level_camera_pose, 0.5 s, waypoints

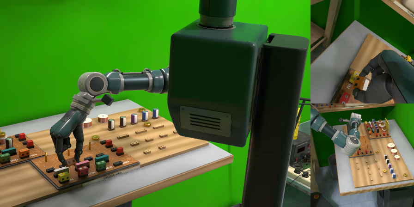R -211 623 1155, 9 99 -11, -76 0 -65, 12, tips 15 27 124, 15 64 125, 7 45 63, -10 43 56, -22 42 51. Base. Camera 705, 2 36 93, 100 -4 0
R447656539509599489424500435012t500500500i500500500m500500500r500500500l500500500 B500500500

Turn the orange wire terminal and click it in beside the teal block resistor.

R464656550478594528422501437000t502519495i503481494l501500500
